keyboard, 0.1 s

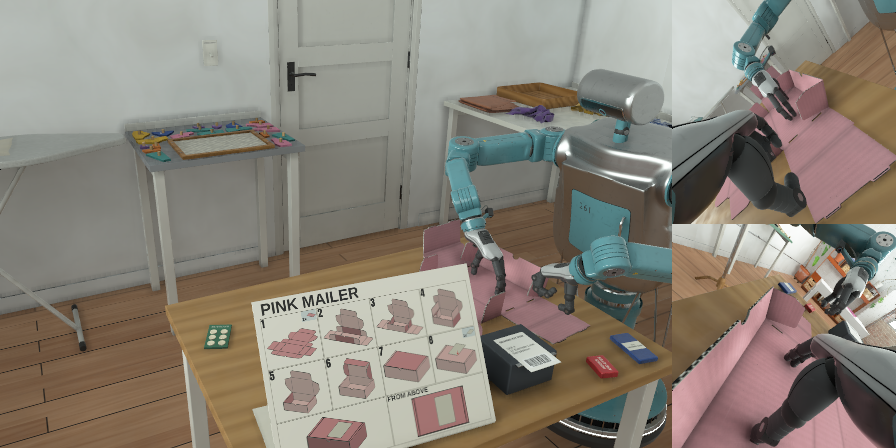R 412 785 1412, 0 100 -2, 41 -2 -91, 96, tips 15 -9 123, 21 106 124, 4 106 125. L 501 728 1198, -8 99 9, 54 12 -83, 28, tips 16 -17 106, 17 -76 108, 6 -44 74. Base. Camera 801, 1 41 91, 100 -1 0

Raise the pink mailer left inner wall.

L> d16 f11 s1 e3
